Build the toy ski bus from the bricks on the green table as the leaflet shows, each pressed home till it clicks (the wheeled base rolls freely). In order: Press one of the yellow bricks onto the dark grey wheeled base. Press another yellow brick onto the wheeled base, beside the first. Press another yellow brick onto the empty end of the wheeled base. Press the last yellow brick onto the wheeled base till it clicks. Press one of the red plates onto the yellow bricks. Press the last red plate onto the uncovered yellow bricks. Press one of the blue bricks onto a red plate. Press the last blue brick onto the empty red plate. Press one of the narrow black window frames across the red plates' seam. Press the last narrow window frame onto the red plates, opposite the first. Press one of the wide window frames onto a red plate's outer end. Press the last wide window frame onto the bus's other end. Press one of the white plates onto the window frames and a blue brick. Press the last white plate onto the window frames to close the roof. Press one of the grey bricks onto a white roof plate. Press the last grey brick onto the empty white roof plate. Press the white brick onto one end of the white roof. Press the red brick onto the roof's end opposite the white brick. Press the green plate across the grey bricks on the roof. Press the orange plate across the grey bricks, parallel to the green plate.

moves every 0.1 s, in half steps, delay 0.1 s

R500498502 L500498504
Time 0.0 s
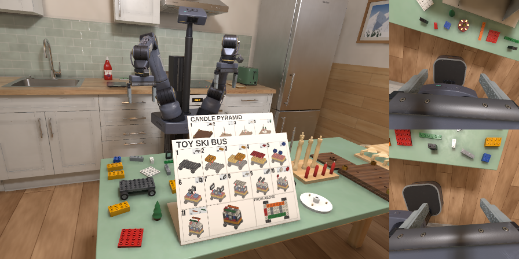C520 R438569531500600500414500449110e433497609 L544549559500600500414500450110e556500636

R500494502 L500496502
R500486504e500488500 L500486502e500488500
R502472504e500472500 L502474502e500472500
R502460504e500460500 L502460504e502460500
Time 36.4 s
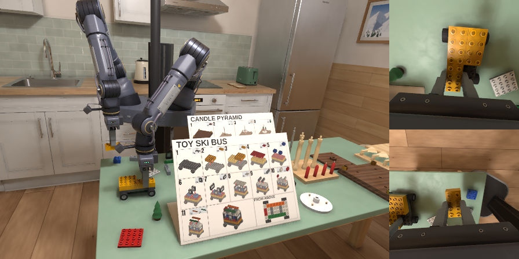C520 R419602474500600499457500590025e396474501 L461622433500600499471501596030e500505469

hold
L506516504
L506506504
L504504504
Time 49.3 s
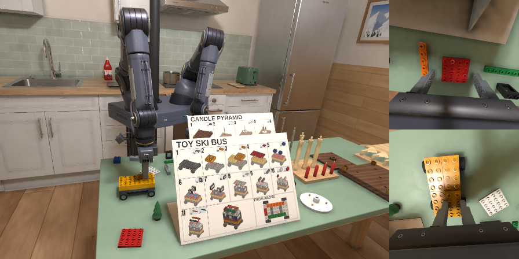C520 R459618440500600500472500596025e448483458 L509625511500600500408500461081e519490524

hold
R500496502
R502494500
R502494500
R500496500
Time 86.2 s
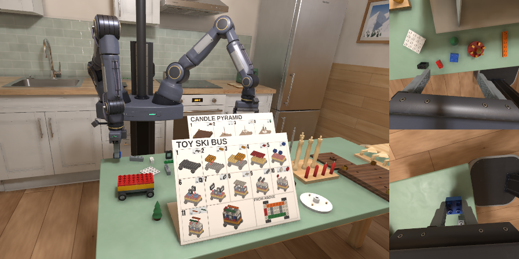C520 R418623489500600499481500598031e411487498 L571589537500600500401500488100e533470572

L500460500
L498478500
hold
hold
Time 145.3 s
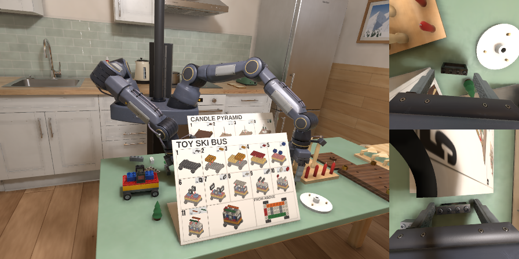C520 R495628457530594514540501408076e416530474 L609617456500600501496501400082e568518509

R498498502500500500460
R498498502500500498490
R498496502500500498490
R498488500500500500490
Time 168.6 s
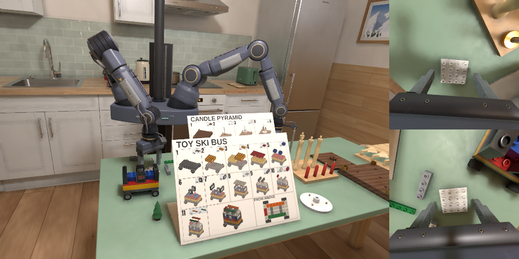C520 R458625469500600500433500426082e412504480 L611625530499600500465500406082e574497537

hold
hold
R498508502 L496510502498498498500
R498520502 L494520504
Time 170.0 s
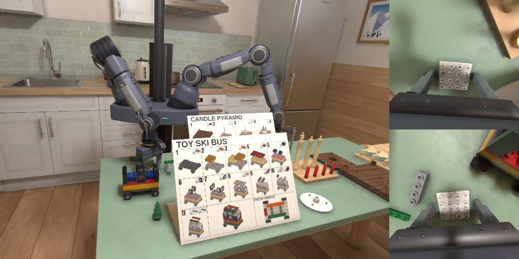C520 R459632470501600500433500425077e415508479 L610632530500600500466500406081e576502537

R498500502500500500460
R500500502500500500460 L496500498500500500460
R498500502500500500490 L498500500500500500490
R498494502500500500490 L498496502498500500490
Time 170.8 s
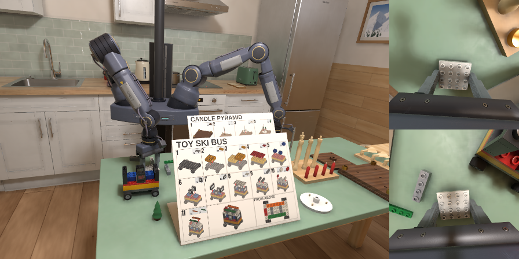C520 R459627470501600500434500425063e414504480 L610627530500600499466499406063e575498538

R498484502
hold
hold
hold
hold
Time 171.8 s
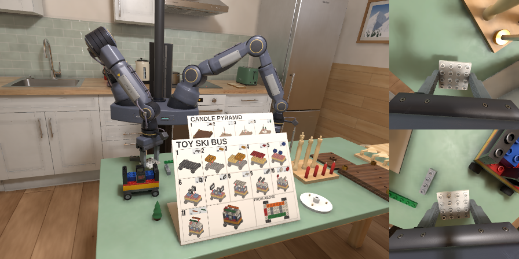C520 R458615468500600500448500414063e408498482 L612614528500600499455499411063e570489539

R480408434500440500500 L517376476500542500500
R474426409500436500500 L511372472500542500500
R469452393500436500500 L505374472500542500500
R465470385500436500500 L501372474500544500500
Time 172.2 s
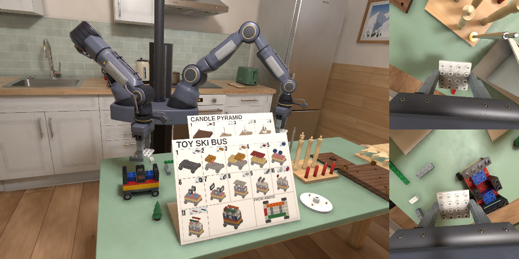C520 R454599449500600500492500400063e395499481 L615587522500600499429500429063e560476543

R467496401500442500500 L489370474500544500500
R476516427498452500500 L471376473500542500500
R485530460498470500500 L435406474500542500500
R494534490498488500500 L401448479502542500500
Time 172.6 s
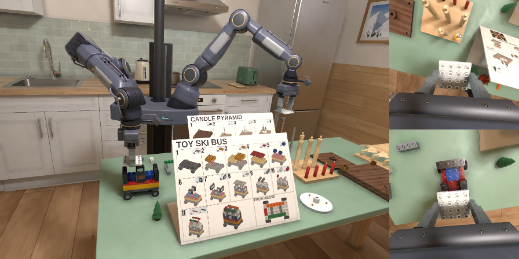C520 R449601433500600501527501404063e394508477 L609562516500600499410500456063e548465549

R498522500 L377478479500544500500
R498506502 L367496477500544502500
R498500502 L365502477500542502500
L367500477500542502500
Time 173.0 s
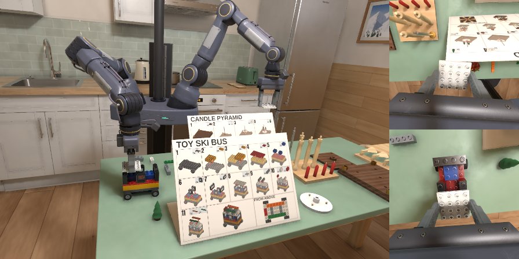C520 R448604432500600500528500404063e394510477 L582560511501600500401500487063e535457557

L365500479500544500500
L369502479500542500500
L370502485500542502500
L368500487500544502500
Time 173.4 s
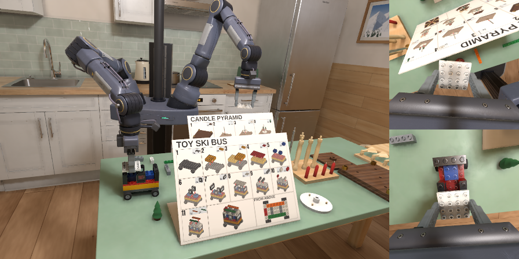C520 R448605432500600500528500404063e394510477 L553560506501600500402501520063e528454564

L372496485500542502500
L367494479500544502500
L369496479500544502500
L371502481500544502500
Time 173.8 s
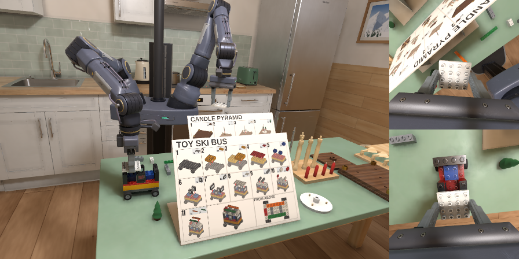C520 R448605432500600500528500404063e394510477 L526560502501600500413501550063e528455565

L373512477500542502500
L373522469500542502500
L377536461500542502500e537530369
L381548457498544502500e522542345
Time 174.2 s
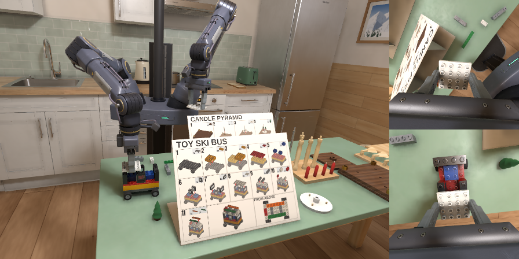C520 R448605432500600500528500404063e394510477 L499565496501600500434501575063e535458546

L387556453498542502500e498552340
L389558451500542502500
L409558454500538502500
L427556460498532502500
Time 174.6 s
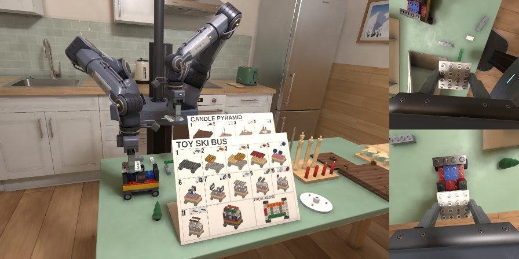C520 R448605432500600500528500404063e394510477 L477577485500600500461500592063e531470514

L447544471498524500500
L464528481498516500500
L482514490
L494504498500502502500
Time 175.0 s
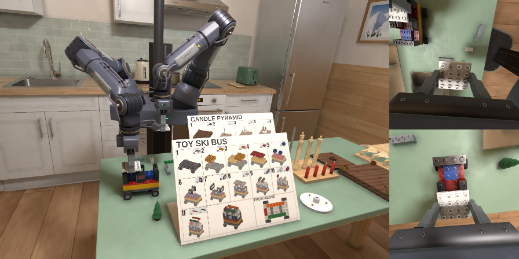C520 R448605432500600500528500404063e394510477 L468584481500600499473501596063e525476504

hold
R500498502 L500498500500500500500
hold
L500500502
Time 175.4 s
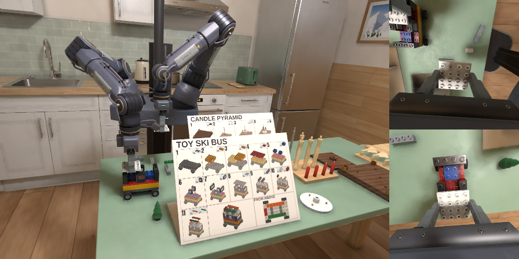C520 R448604432500600500528500404063e394510477 L468584480500600499473500596063e525476504

hold
L502502502
hold
hold
hold
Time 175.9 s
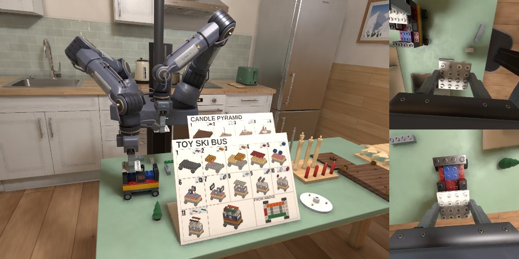C520 R448604432500600500528500404063e394510477 L469584480500600499473500596063e525476504

R500502504
R500506504
R498508504
R498506504
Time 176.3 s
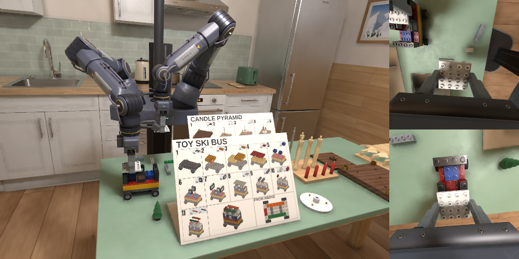C520 R448606433500600500528500404063e394510477 L469584480500600500473500596063e525476504

R500504502
R502504502
hold
R500500502
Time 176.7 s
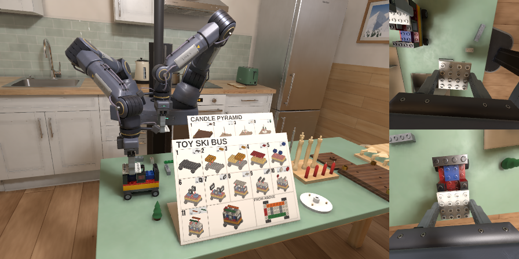C520 R448607433500600500528500404063e395511477 L469584480500600499473500596063e525476504

hold
hold
hold
R500506500
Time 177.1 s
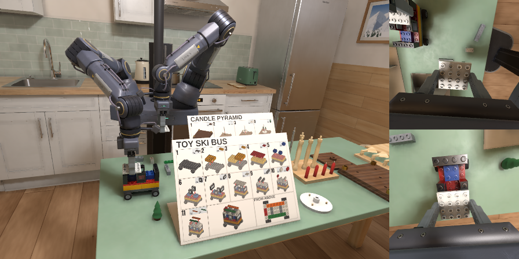C520 R448607433500600500528500404063e395511477 L469584480500600499473500596063e525476504

R500510500
R500514500500500500500 L500498502
R498520500
R498522502
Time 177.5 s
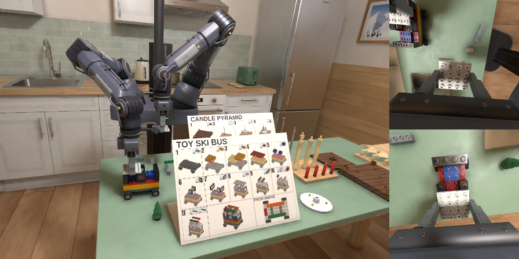C520 R448608433500600501528501404063e395512476 L469584481500600499473501596063e525476503

R500520502
hold
R498518502
R498510502
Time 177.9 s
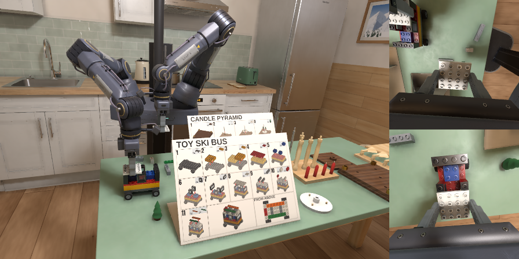C520 R449608433500600500528500404063e395512476 L469584481500600499473501596063e525476503

R496502502e494506498
R498500502
hold
hold
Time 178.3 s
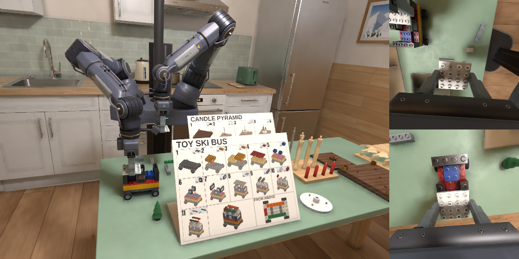C520 R448608433500600500528500404063e395512476 L469584480500600500473500596063e525476503

hold
hold
R500500502500500500515
hold
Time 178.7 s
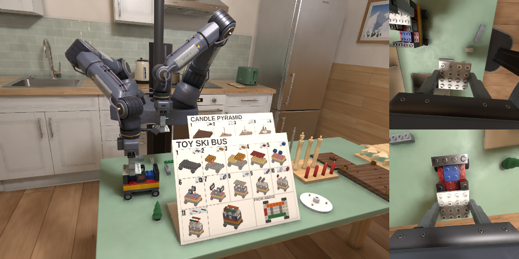C520 R448608433500600500528500404063e395512476 L469584480500600499473500596063e525476504

hold
hold
hold
hold
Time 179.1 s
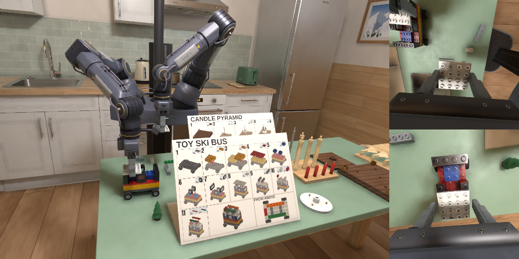C520 R448608433500600501528501404078e395512476 L469584480500600500473500596063e525476504

hold
R498484504
R498462506
R470448513 L498498490
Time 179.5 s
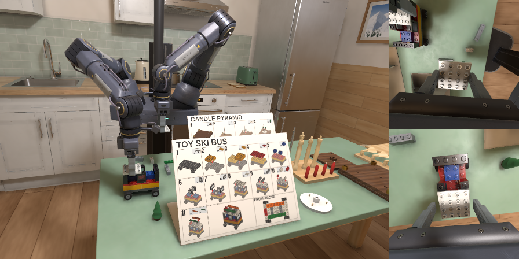C520 R448604433500600500528500404078e394510477 L469584480500600500473500596063e525476504

R429446522 L495498470
R395454527 L493500442
R383464529e407460542 L492506418
R381478527e409470546 L490510404
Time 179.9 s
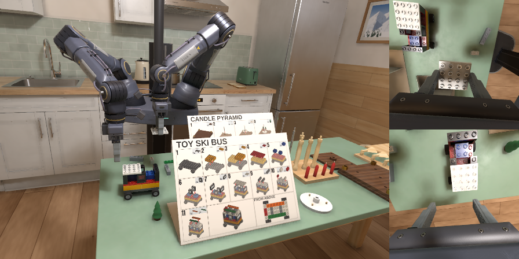C520 R429595438500600500528500404078e378499485 L467584469500600500473500596063e524480499

R375486525e415476550 L485516394
R377494525e423482550 L483524396
R377500525 L485534398
R381502525 L490546420
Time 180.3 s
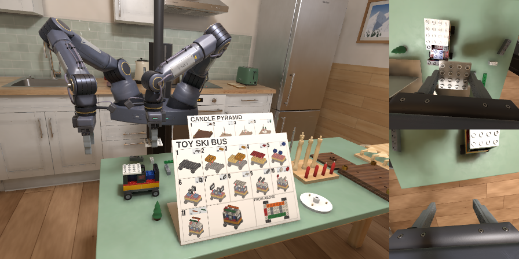C520 R402593443500600500528500404078e360494496 L464590446500600500473500596063e519493488

R377500527 L497558446
R383498527 L499552472
R399498523 L502538490e494532484
R418496518 L502524498500500500500e498524490
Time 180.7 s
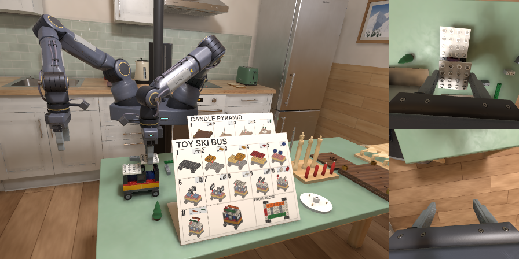C520 R377593448500600500528500404078e349491507 L464601438500600500473500596063e515502483

R444496511 Le500514494
R470496505
R490498502
hold
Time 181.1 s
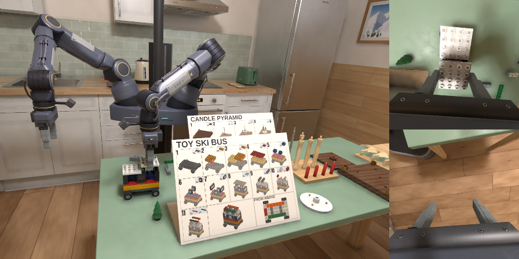C520 R369593449500600500528500404078e346491511 L464602438500600500473500596063e515504482

hold
hold
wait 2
R506498504
hold
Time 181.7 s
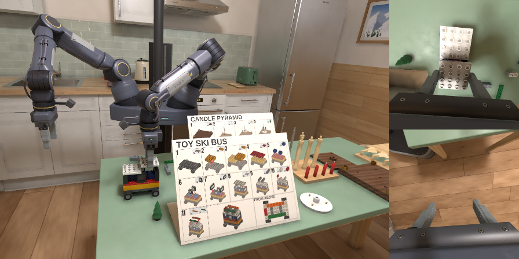C520 R369593449500600501528501404078e346491511 L464602438500600500473500596063e515504482

hold
hold
L504506500
L506514498
L506516498
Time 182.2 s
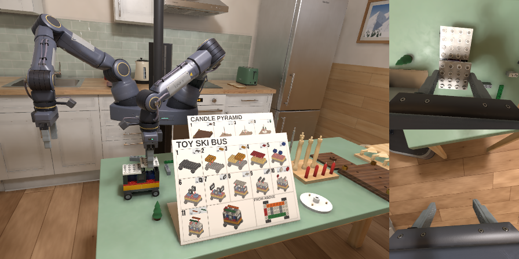C520 R369593449500600501528500404078e346491511 L464603438500600500473500596063e515505482

L504514500
L502510502
L500508502
L500506502
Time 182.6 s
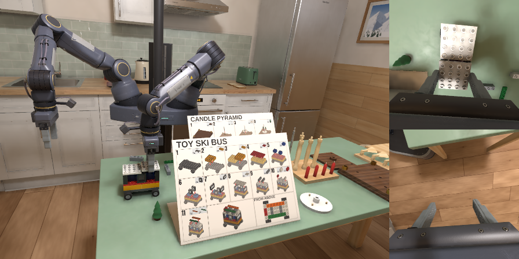C520 R369593449500600501528500404078e346491511 L464606437500600500473500596063e515506481

L502504502
hold
hold
hold
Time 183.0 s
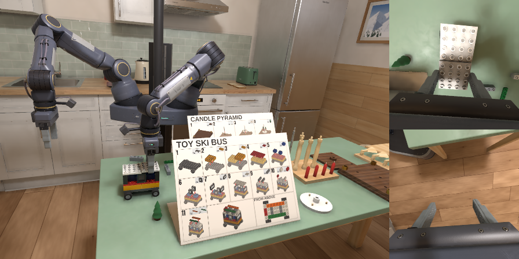C520 R369593449500600501528500404078e346491511 L464607437500600500473500596063e515506481

L502500502
hold
L500500502
hold
L500502502
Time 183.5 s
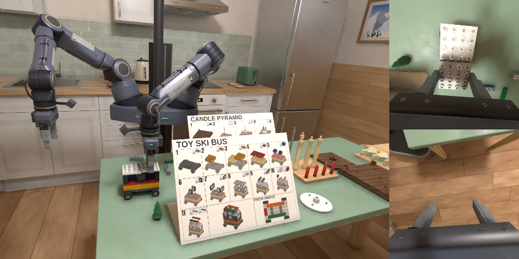C520 R369593449500600501528501404078e346491511 L464607437500600500473500596063e515506481

L500506502
hold
hold
R502498500
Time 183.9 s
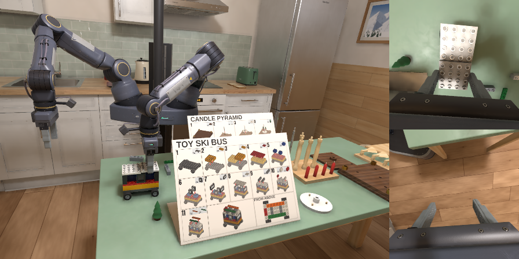C520 R369593449500600501528500404078e346491511 L464607437500600500473500596063e514507481

hold
hold
L504502502
L502498502
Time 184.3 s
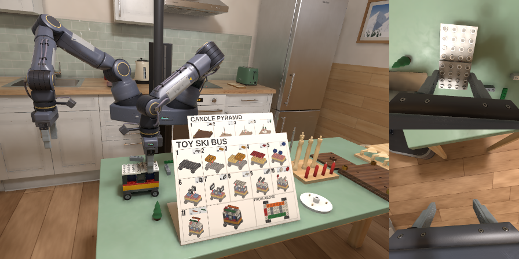C520 R369593449500600501528500404078e346491511 L464607437500600500473500596063e514507481

hold
L500498504
L500502504
L500504502
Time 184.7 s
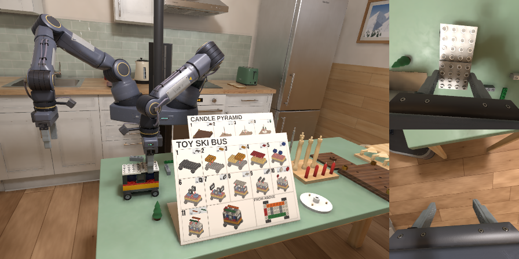C520 R369593449500600501528500404078e346491511 L464607437500600500473500596063e514506481

hold
hold
hold
L504502502
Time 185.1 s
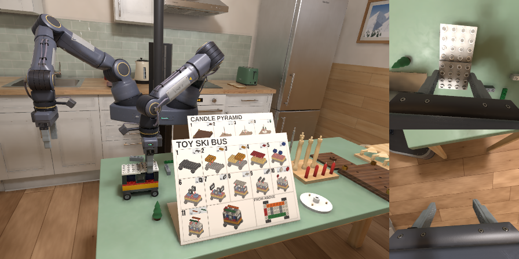C520 R369593449500600501528500404078e346491511 L463607437500600500473500596063e514506481

L502500502
L502498502
L500500502
L502502502
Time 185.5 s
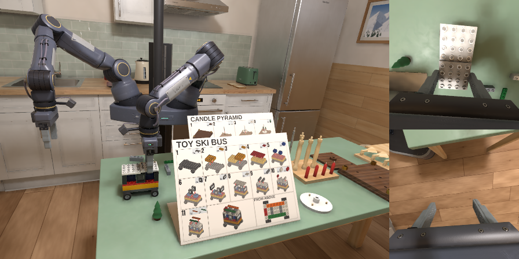C520 R369593449500600501528501404078e346491511 L463607437500600500473500596063e514506481

L502506502
hold
hold
hold
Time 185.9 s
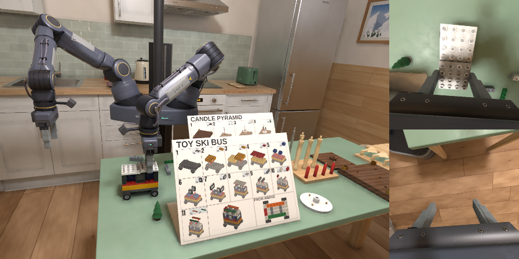C520 R369593449500600501528500404078e346491511 L463607437500600500473500596063e514507481

L504502502
L504498502
L502498502
hold
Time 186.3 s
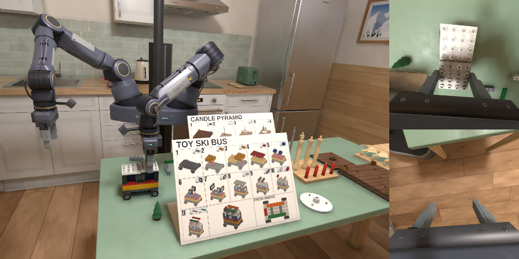C520 R369593449500600501528501404078e346491511 L464607437500600500473500596063e514506481

L498502502
L500506502
hold
L502504502
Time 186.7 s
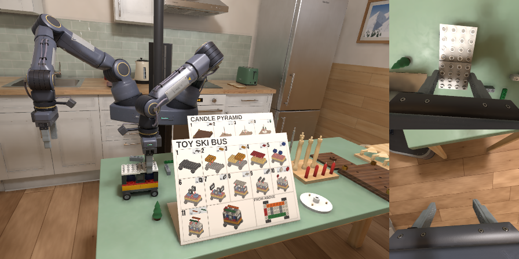C520 R369593449500600501528500404078e346491511 L463607437500600500473500596063e513507481

hold
hold
hold
hold
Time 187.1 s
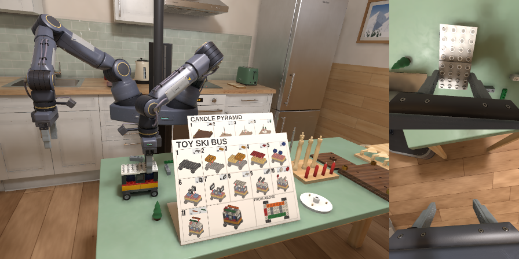C520 R369593449500600501528500404078e346491511 L463607437500600500473500596063e513507481

L502510502
L502514504
L504520502
L504524502
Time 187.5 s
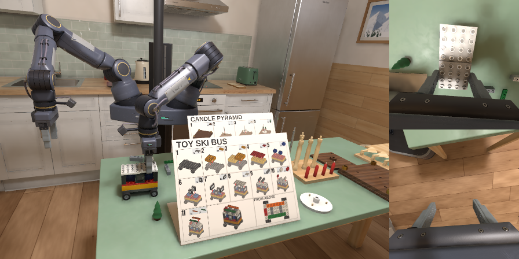C520 R369593449500600500528500404078e346491511 L463607437500600500473500596063e513507480

L502522502
L504524502
hold
hold
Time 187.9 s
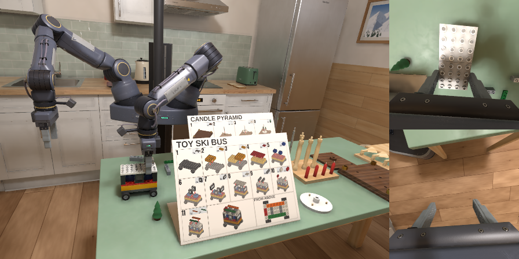C520 R369593449500600500528500404078e346491510 L462608437500600500473500596063e513508480

L508516504
L508508504
L508506504
hold
